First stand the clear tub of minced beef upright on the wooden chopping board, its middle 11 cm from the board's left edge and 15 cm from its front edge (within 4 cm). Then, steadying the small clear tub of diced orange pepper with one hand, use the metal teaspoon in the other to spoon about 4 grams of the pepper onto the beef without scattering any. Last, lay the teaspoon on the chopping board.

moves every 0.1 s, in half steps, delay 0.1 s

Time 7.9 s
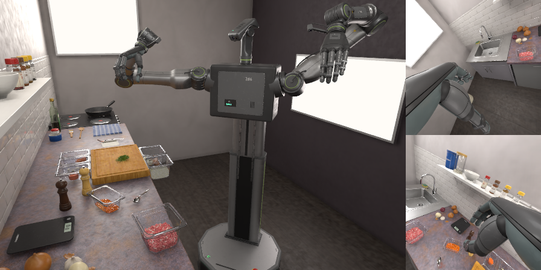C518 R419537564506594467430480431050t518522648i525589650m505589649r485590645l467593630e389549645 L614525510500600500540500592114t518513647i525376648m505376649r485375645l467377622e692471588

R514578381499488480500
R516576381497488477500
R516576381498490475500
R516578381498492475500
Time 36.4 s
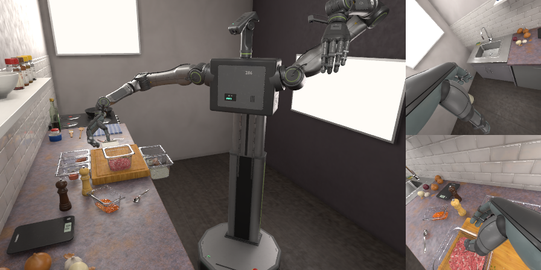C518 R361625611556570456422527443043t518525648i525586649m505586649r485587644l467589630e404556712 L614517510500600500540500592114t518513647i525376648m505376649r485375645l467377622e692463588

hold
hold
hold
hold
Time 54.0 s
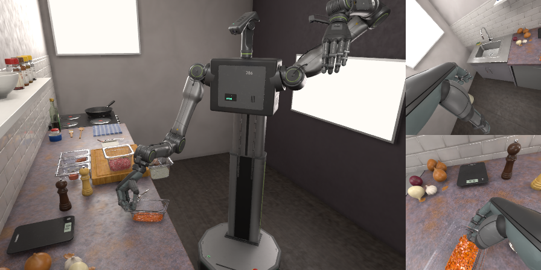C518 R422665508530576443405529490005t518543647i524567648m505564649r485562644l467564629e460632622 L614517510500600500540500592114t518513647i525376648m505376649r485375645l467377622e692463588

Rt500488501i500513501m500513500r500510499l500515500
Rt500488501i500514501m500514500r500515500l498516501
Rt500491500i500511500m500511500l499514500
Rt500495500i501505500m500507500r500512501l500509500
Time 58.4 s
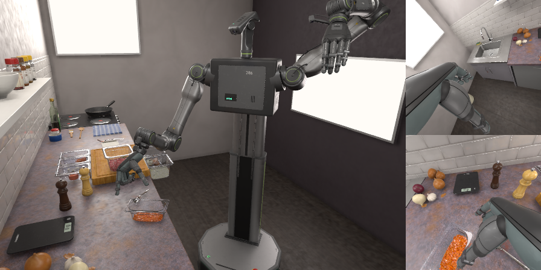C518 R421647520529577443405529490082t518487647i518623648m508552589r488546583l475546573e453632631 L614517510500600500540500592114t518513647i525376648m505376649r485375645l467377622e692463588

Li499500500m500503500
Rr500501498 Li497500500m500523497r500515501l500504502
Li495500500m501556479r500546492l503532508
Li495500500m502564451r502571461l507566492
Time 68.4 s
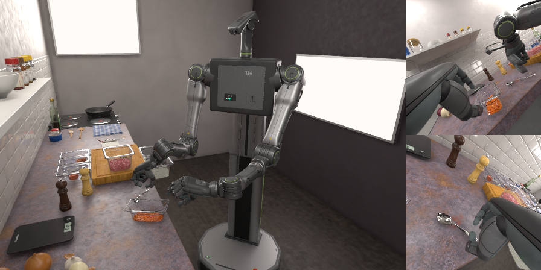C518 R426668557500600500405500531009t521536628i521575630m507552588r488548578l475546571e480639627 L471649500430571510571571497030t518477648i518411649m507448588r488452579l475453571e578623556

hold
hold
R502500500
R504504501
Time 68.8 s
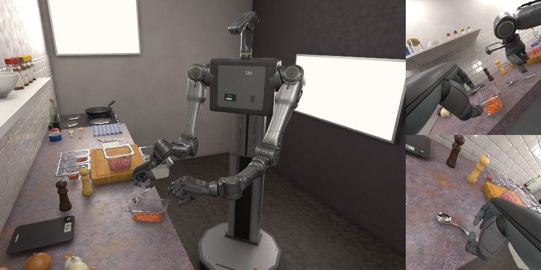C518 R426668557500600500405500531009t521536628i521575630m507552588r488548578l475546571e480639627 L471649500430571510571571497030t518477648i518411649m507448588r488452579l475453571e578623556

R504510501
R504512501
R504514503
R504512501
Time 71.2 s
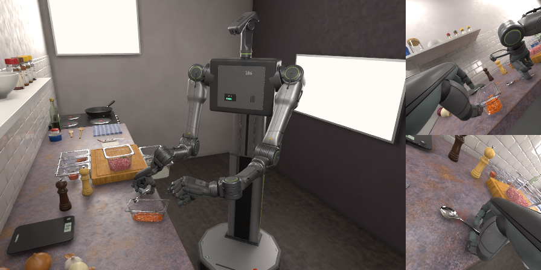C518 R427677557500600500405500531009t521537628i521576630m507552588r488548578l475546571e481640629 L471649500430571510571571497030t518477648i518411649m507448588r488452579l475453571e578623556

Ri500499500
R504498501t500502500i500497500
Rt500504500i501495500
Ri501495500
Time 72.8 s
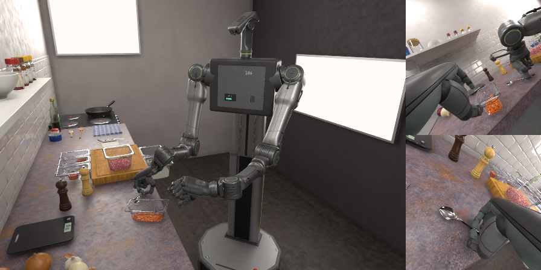C518 R427677557500600500405500531000t520544627i522563629m507552584r488548575l475546568e482640629 L471649500430570510571571497030t518477648i518411649m507448588r488452579l475453571e578623556

Rm500500496r500500497
R502500500500500500500m500500496r500501497l500500497
hold
Rm500501497r500501497l500501498
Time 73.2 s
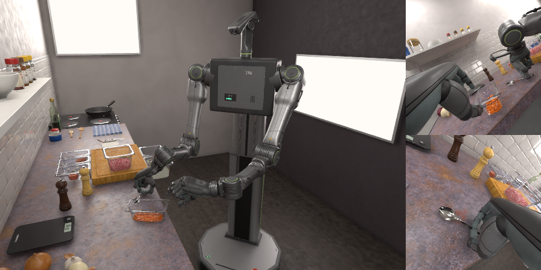C518 R427677557500600500405500532000t521544627i522563630m507552579r489548571l475547564e482640629 L471648500430570510571571497030t518477648i518411649m507448588r488452579l475453571e578623556

hold
hold
Rr499502499l500501499
hold
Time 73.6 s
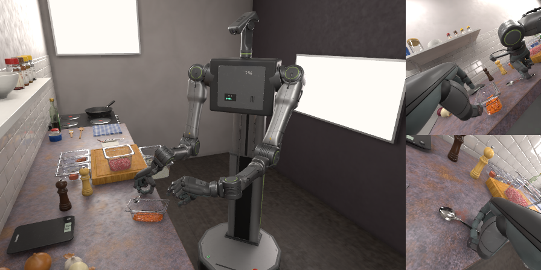C518 R427677557500600500405500531000t521544627i522563630m507553577r488549569l475548562e482640629 L471648500430570510571571497030t518477648i518411649m507448588r488452579l475453571e578623556

hold
R502496500
R502492500
R502484500
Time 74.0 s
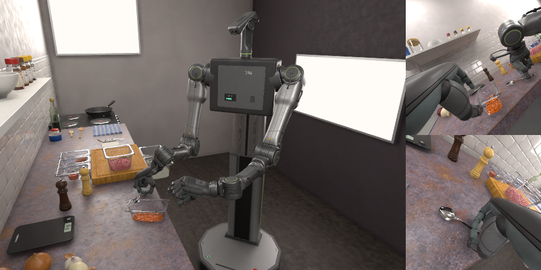C518 R427677557500600500405500531000t521544627i522563630m507553577r488551568l474549562e482640629 L471649500430570510571571497030t518477648i518411649m507448588r488452579l475453571e578623556

R502478502
R502474502
R502472502
R502472500
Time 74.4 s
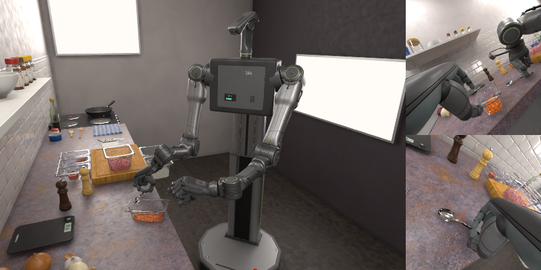C518 R427674557500600500405500531000t521544627i522563630m507553577r488551568l474549562e481639628 L471649500430571510571571497030t518477648i518411649m507448588r488452579l475453571e578623556

R502466500
R502462500
R502460502
R502462502
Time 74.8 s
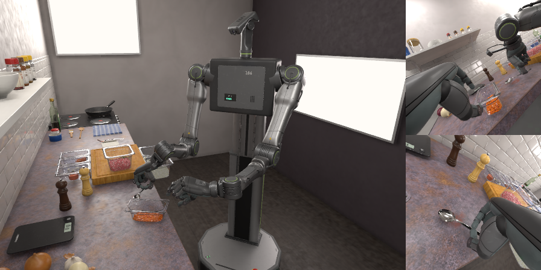C518 R427669557500600500405500531000t521544627i522563630m507553577r488551568l474549562e480639627 L471649500430571510571571497030t518477648i518411649m507448588r488452579l475453571e578623556

R502472502
hold
hold
hold
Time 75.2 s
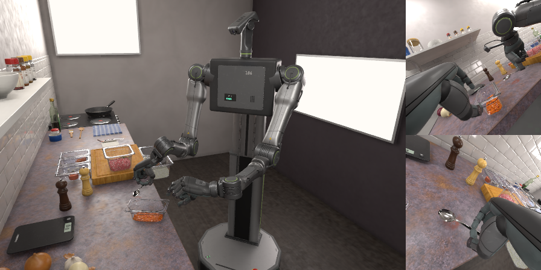C518 R427665557500600500405500531000t521544627i522563630m507553577r488551568l474549562e480638626 L471648500430570510571571497030t518477648i518411649m507448588r488452579l475453571e578623556

hold
hold
hold
hold
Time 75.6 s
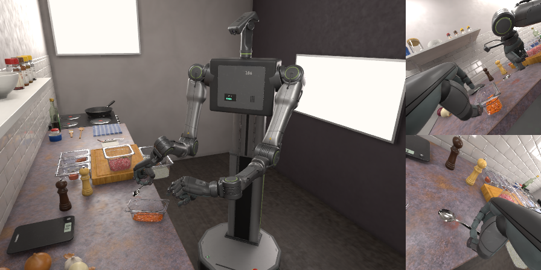C518 R427665557500600500405500531000t521544627i522563630m507553577r488551568l474549562e480638626 L471649500430571510571571497030t518477648i518411649m507448588r488452579l475453571e578623556

hold
hold
hold
hold
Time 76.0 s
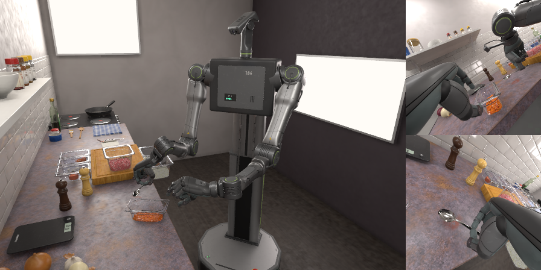C518 R427665557500600500405500531000t521544627i522563630m507553577r488551568l474549562e480638626 L471649500430571510571571497030t518477648i518411649m507448588r488452579l475453571e578623556

hold
hold
hold
hold
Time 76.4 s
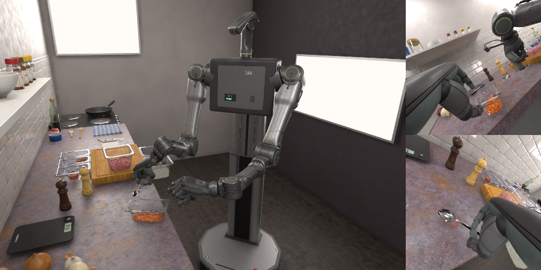C518 R427665557500600500405500531000t521544627i522563630m507553577r488551568l474549562e480638626 L471649500430571510571571497030t518477648i518411649m507448588r488452579l475453571e578623556

hold
hold
hold
hold
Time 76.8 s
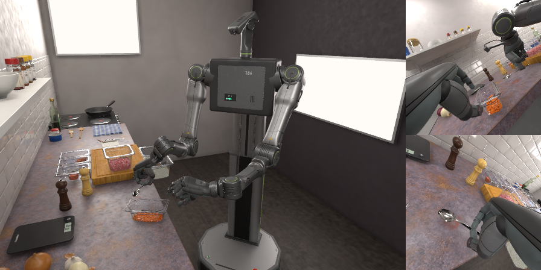C518 R427665557500600500405500531000t521544627i522563630m507553577r488551568l474549562e480638626 L471649500430571510571571497030t518477648i518411649m507448588r488452579l475453571e578623556

hold
hold
hold
hold
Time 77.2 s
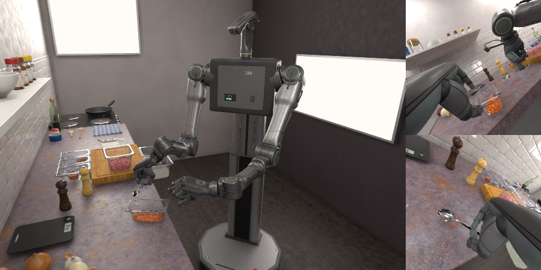C518 R427665557500600500405500531000t521544627i522563630m507553577r488551568l474549562e480638626 L471649500430571510571571497030t518477648i518411649m507448588r488452579l475453571e578623556

hold
hold
hold
hold
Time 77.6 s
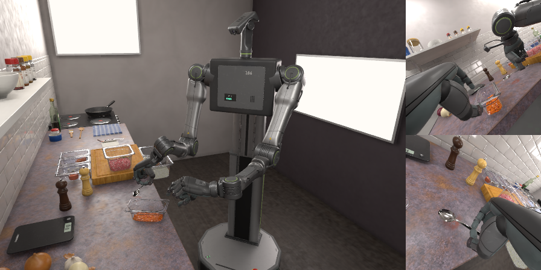C518 R427665557500600500405500531000t521544627i522563630m507553577r488551568l474549562e480638626 L471649500430571510571571497030t518477648i518411649m507448588r488452579l475453571e578623556

hold
hold
hold
hold
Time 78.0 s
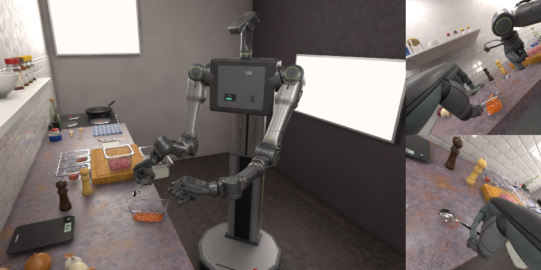C518 R427665557500600500405500531000t521544627i522563630m507553577r488551568l474549562e480638626 L471649500430571510571571497030t518477648i518411649m507448588r488452579l475453571e578623556

hold
hold
hold
hold
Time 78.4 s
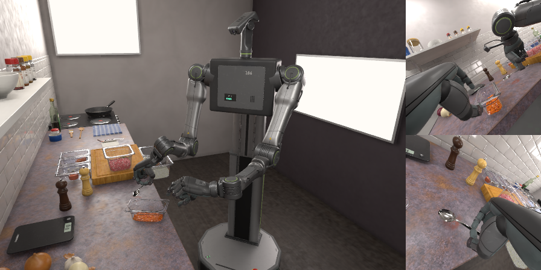C518 R427665557500600500405500531000t521544627i522563630m507553577r488551568l474549562e480638626 L471649500430571510571571497030t518477648i518411649m507448588r488452579l475453571e578623556

hold
hold
hold
hold
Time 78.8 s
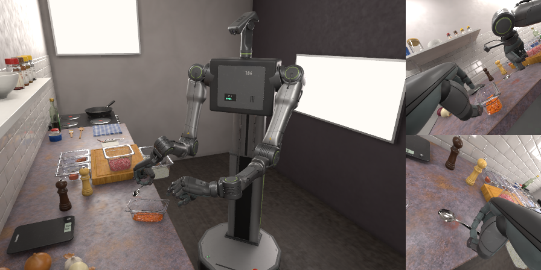C518 R427665557500600500405500531000t521544627i522563630m507553577r488551568l474549562e480638626 L471649500430571510571571497030t518477648i518411649m507448588r488452579l475453571e578623556

hold
hold
hold
hold
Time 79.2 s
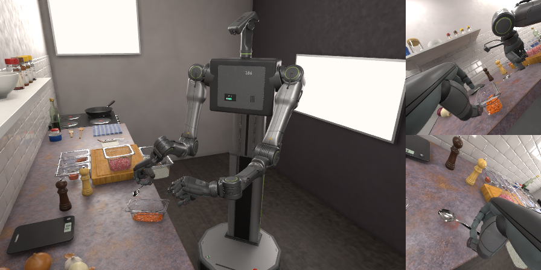C518 R427665557500600500405500531000t521544627i522563630m507553577r488551568l474549562e480638626 L471649500430571510571571497030t518477648i518411649m507448588r488452579l475453571e578623556

hold
hold
hold
hold
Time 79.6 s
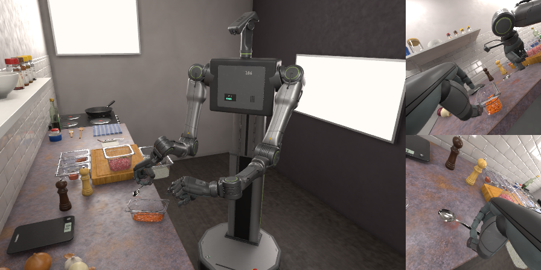C518 R427665557500600500405500531000t521544627i522563630m507553577r488551568l474549562e480638626 L471649500430571510571571497030t518477648i518411649m507448588r488452579l475453571e578623556

hold
hold
hold
L493508503
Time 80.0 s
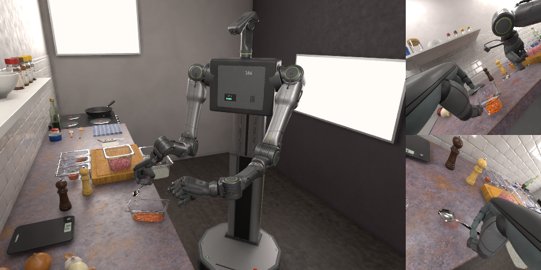C518 R427665557500600500405500531000t521544627i522563630m507553577r488551568l474549562e480638626 L471649500430571510571571497030t518477648i518411649m507448588r488452579l475453571e578623556

L483518503
L473530506500502500500
L469534505
L467538505
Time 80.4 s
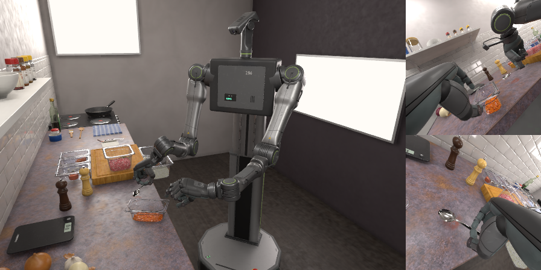C518 R427665557500600500405500531000t521544627i522563630m507553577r488551568l474549562e480638626 L468652501430570511571571496030t518477648i518411649m507448588r488452579l475453571e575621554

L467538505500502500500t500497499i500501500
L471534506t500493499i500505500
L475528504t500494500
L485518504i500505500
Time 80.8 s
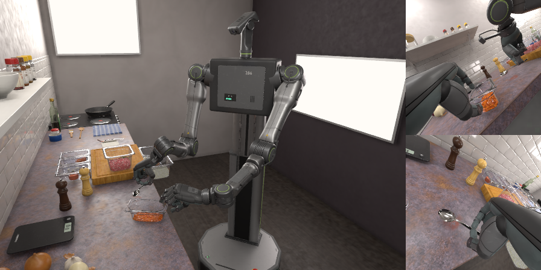C518 R427665557500600500405500531000t521544627i522563630m507553577r488551568l474549562e480638626 L462658501430570512570571496024t518473648i518414649m507448588r488452579l475453571e570615550

Lt500497500i500505500
Lt500496500i500505500
Lt500496500i500505500
Lt500496500i500505500
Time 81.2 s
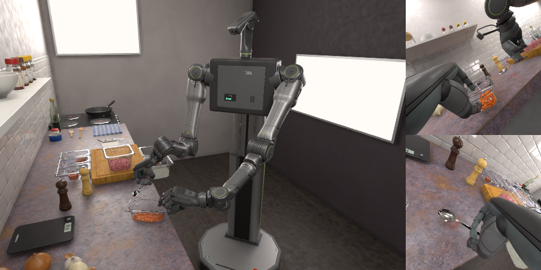C518 R427665557500600500405500531000t521544627i522563630m507553577r488551568l474549562e480638626 L461661501430570512570571496017t518468648i518419649m507448588r488452579l475453571e568613549

Lt500496500i500505500
Lt500496500i500505500
Lt499496500i500505500
L503494505t499496500i500505500
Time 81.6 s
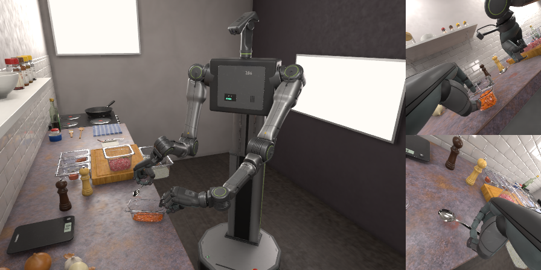C518 R427665557500600500405500531000t521544627i522563630m507553577r488551568l474549562e480638626 L461661501430571512571571496008t518463648i518426649m507448588r488452579l475453571e568613549

Lt500495500i501505500
Lt500495500i500506500
Lt500495500i500505500
Lt500495500i501506500
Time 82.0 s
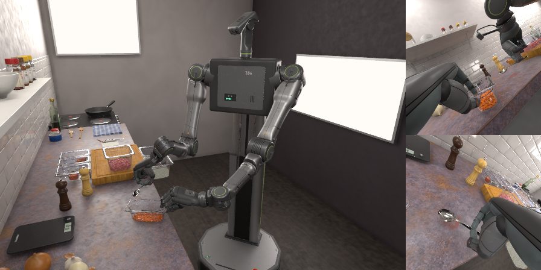C518 R427665557500600500405500531000t521544627i522563630m507553577r488551568l474549562e480638626 L461660501430571512571571496000t518458648i519432650m507448588r488452579l475453571e568614549

Lt500499500
Lt501496498i501505498m500500499r500500499l500500499
R502496500 Lt501492497i501509496m500500496r500500496l501500497
R492490499500496502500 Lt501489496i502511495
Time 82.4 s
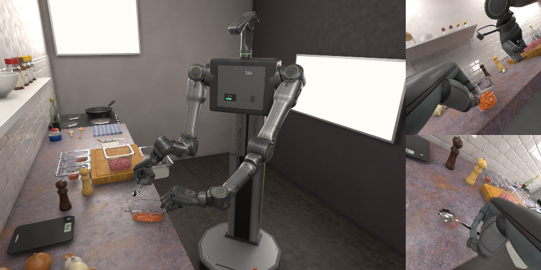C518 R427665557500600500405500531000t521544627i522563630m507553577r488551568l474549562e480638626 L461660501430571512571571496000t518456648i519434650m507448588r488452578l474453571e568614549

R481478495501490504500 Lm500500496r500500496l501499497
R459462490505480509500 Li502510497m500500496r500500497l501499497
R442448483508470511500 Lm500500496r500500497l501499497
R431438477512464514500 Lm500500496r500500497l500500497
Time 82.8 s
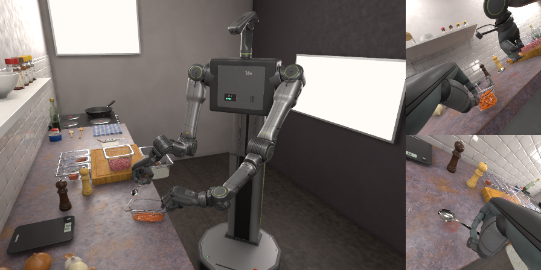C518 R423661556497600501403497525000t521544627i522563630m507553577r488551568l474549562e475637625 L461660501430571512571571496000t518455647i520435649m507448582r488452573l475452566e568614549

R429432473516460515500 Lm500500496r500499497l500500497
R435430466518458515500 Lr500499497
R439430462518458515500 Lm500500497r500499497l500499497
R448432458518458515500
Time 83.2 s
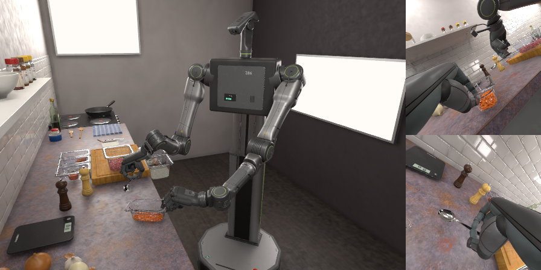C518 R411651551489599509401489502000t521544627i522563630m507553577r488551568l474549562e465633622 L461660501430571512571571496000t518455648i520435649m507448578r489451570l475452563e568614549

R454434454520460513500 Lm500499497r499499498
R463436452520460513500 Ll500499499
R471440449522460512500
R480446446522458512500 Lr500498499
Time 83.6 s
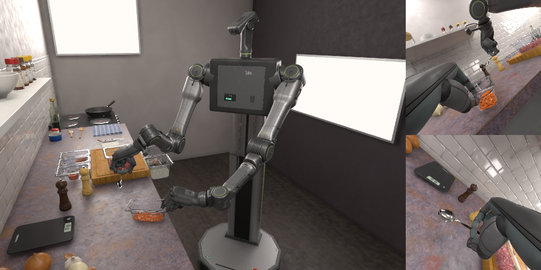C518 R402641544479596516404483478000t521544627i522563630m507553577r488551568l474549562e459629616 L461660501430571512571571496000t518455647i520435649m507447575r488451567l474451561e568614549

R486450445525458510500
R492456444525460510500t501504499
R498460445525460508500
R507464444523460508500
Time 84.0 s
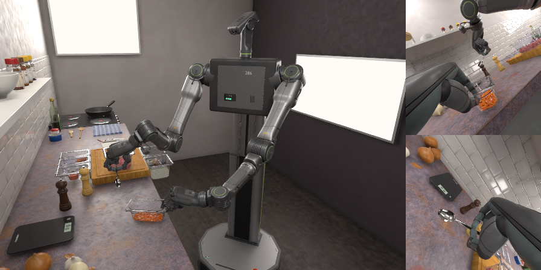C518 R399632534468591525414483451000t521544628i522563630m507553577r488551568l474549562e457624609 L461660501430571512571571496000t518455647i520435649m507447574r488449567l474450560e569614549

R513470443523460508500
R521474445523460508500
R527482445523460506500t501505498i501497499
R535486447523458506500
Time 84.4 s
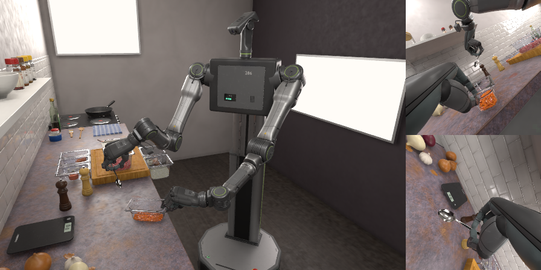C518 R400629526459587529426487434000t521544628i522563630m507553577r488551568l474549562e459621603 L461660501430571512571571496000t518455647i520435649m507447574r488449567l474450560e569614549

R539492447523458506500
R544498450523458506500
R550502451523458506500
R555510456524458504500
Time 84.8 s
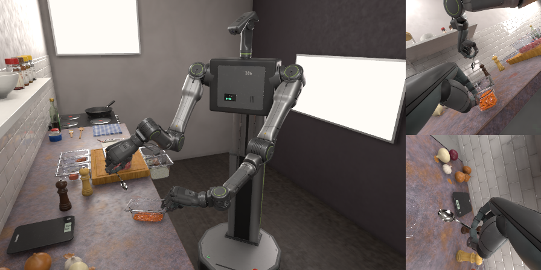C518 R406628517450581530444496417000t521545629i523563630m507553577r488551568l474549562e463619598 L461660501430571512571571496000t518455647i520435649m507447574r488449567l474450560e568614549

R563516459524458504500
R569522462522458503500
R572528467520460503500
R567528474518464503500
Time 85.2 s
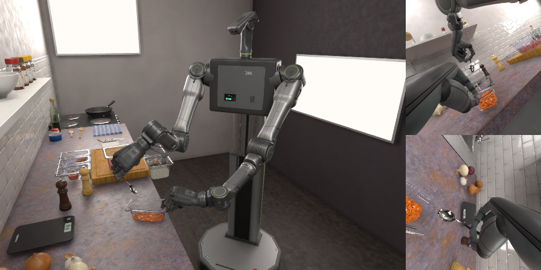C518 R416631509440575527468508406000t521545629i523563630m507553577r488551568l474549562e471620595 L461660501430571512571571496000t518455647i520435649m507447574r488449567l474450560e568614549

R555524482514472500500
R536514489508482499500 Lt502490497i501510496
R519506497
hold
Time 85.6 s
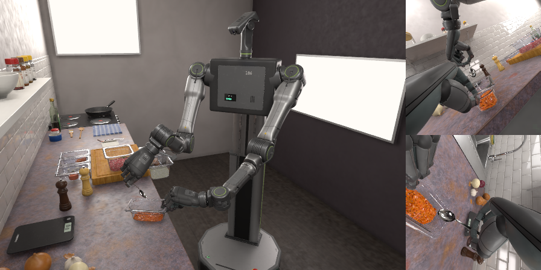C518 R423634507437573524479514403000t521545629i523563630m507553577r488551568l474549562e476621595 L461660501430571512571571496000t518455647i520435649m507447574r488449567l474450560e568614549

hold
hold
hold
hold
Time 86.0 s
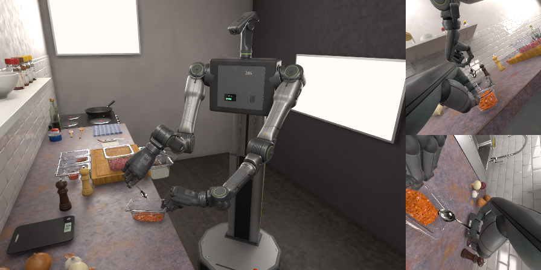C518 R423635507437574524480514403000t521545629i523563630m507553577r488551568l474549562e476621595 L461660501430571512571571496000t518455647i519435649m507447574r488449567l474450560e569614549

hold
L503494505
hold
R504496503
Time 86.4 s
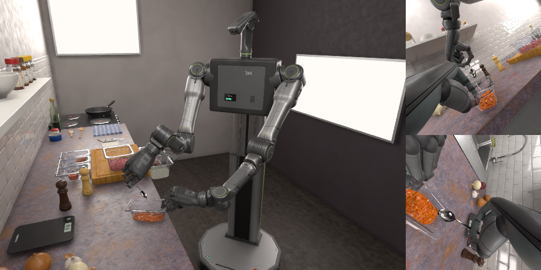C518 R423635507437574524480514403000t521545629i523563630m507553577r488551568l474549562e476621595 L461660501430571512571571496000t518455647i519435649m507447574r488449567l474450560e569614549

hold
hold
hold
hold
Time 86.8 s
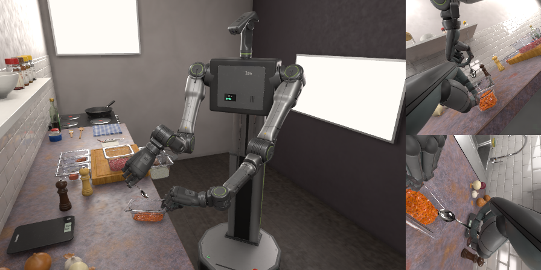C518 R423634507437574524480514403000t521545629i523563630m507553577r488551568l474549562e476621595 L461660501430571512571571496000t518455647i519435649m507447574r488449567l474450560e569614549

hold
hold
hold
hold
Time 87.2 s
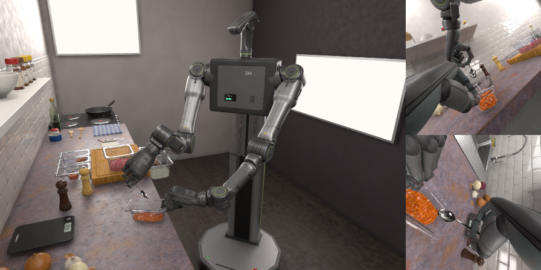C518 R423634507437574524480514403000t521545629i523563630m507553577r488551568l474549562e476621595 L461660501430571512571571496000t518455647i519435649m507447574r488449567l474450560e569614549

hold
hold
hold
hold
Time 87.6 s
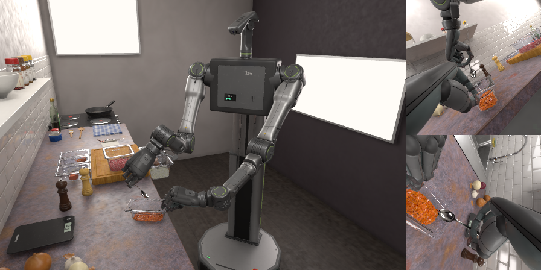C518 R423634507437574524480514403000t521545629i523563630m507553577r488551568l474549562e476621595 L461660501430571512571571496000t518455647i519435649m507447574r488449567l474450560e569614549

hold
R500512502
R497530504502502502500
R495548505
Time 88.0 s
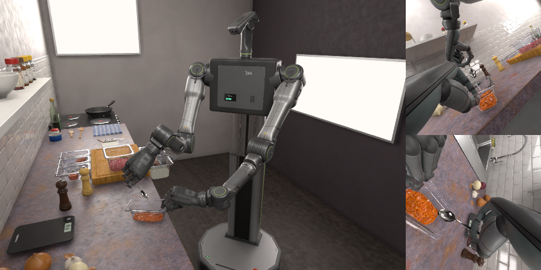C518 R423635507437574524480514403000t521545629i523563630m507553577r488551568l474549562e476622596 L461660501430571512571571496000t518455647i519435649m507447574r488449567l474450560e569614549

R493558505501504504500
R493564505499504504500
R493566505499504504500
R495562505500504502500
